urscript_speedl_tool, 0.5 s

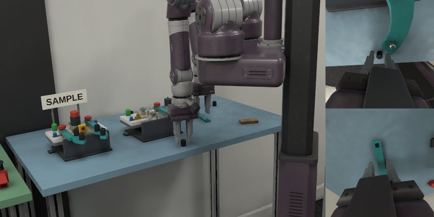R 142 496 1684, 0 100 0, -95 0 -31, 36. L 48 500 1370, 0 100 0, 96 0 26, 33. Base. Camera 527, -1 27 96, 100 5 0

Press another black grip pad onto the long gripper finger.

speedl(in_tool([0.000, 0.000, 0.000, 0.00, 0.00, 0.00]), a=5) # right
rq_move(157) # right
speedl(in_tool([-0.001, 0.000, 0.012, 0.00, 0.00, 0.00]), a=5) # left
rq_move(167) # left
set_base([0.000, 0.000, 0.000])
